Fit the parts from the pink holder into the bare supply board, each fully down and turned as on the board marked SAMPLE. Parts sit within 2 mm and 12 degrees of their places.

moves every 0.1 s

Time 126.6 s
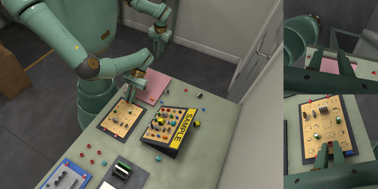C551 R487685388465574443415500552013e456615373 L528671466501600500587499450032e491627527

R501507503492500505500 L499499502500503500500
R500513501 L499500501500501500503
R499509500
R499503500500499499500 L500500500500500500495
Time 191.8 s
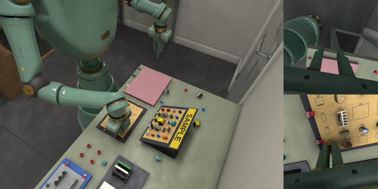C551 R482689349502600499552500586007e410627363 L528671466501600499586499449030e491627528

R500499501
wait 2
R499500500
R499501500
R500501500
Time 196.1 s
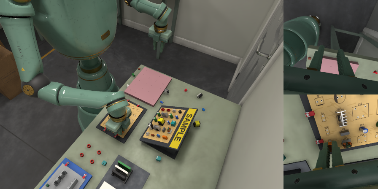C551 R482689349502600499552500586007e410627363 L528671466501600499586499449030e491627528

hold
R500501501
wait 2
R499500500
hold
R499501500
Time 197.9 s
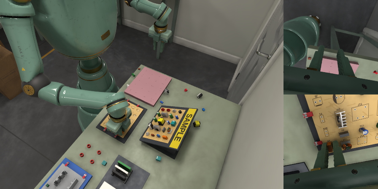C551 R482690350502600500552499586013e410627363 L528671466501600499586499449030e491627528

hold
hold
R498491498
R498482499499500501504
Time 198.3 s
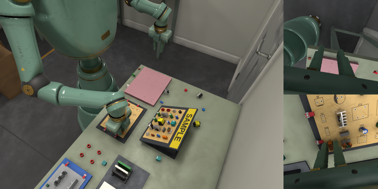C551 R482688349502600499552500586013e410627363 L528671466501600499586499449030e491627528

R502476506500500500500
R508477513500499500505
R517485521499497498500
R525495527498496495507
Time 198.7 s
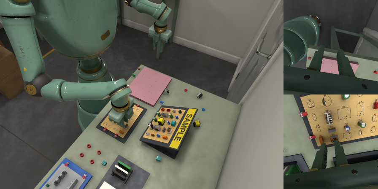C551 R487680356504600498549499587020e411628364 L528671466501600500586499449030e491627528

R528499530498495494500
R529500531498494494500
R529500531498494494500
R529499531498494493504
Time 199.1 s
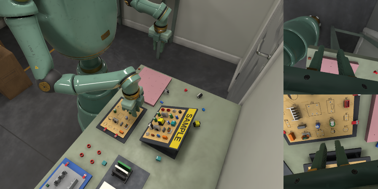C551 R500680370513599496541498591024e419630370 L528671466501600500586499449030e491627528

R527499530498495493500
R526499529498495494500
R527499530498494494500
R528500531498494493503
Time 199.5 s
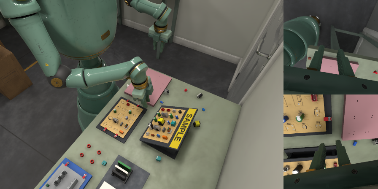C551 R512680383523597494533498594027e426630376 L528671466501600500586499449030e491627528

R528500530498494493500
R527500530498494493500
R527499530498494493500
R527499529499495494504
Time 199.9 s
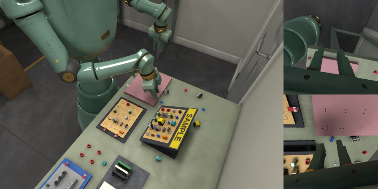C551 R524680396533594493525498597031e434629382 L528671466501600500586499449030e491627528

R527499529499495494500
R526501528498495494500
R522510524499496496500
R516518518
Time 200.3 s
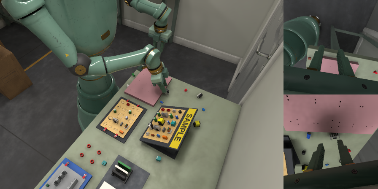C551 R535683407539592494519499598031e443626388 L528671466501600500586499449030e491627528

R508513509500500499500
R502504502
hold
hold
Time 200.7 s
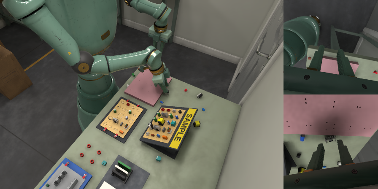C551 R536686409539592493519499598031e446625390 L528671466501600499586499449030e491627528

R501504500
R503507500500500500503
R504507500
R503507500500500500496
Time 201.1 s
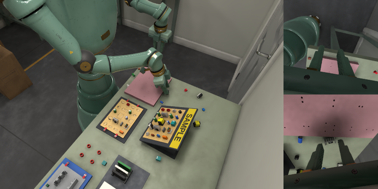C551 R538688409539592493519499598033e448624390 L528671466501600499586499449030e491627528

R503508500
R502507499
R501504499
hold
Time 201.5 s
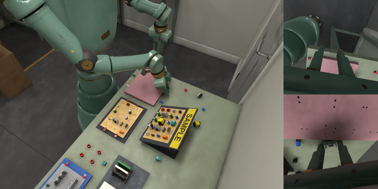C551 R539691408539592493519499598030e449623391 L528671466501600499586499449030e491627528

hold
R500499501500500500495
hold
hold
R500500500500500500495
